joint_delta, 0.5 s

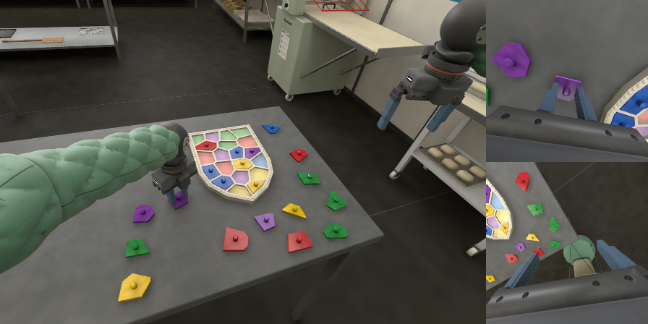R joints 101 19 -65 101 -73 115 -92, 638 68 307, 0 0 -100, 0 -100 0, 110. L joints -16 122 -2 108 115 -63 64, 639 613 20, 0 1 -100, 73 -68 -1, 32. Torso joints 531. Base. Camera 177 482 615, 72 -7 -69, -3 -100 8

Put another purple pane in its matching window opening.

L500500500500501499499476 B500500500
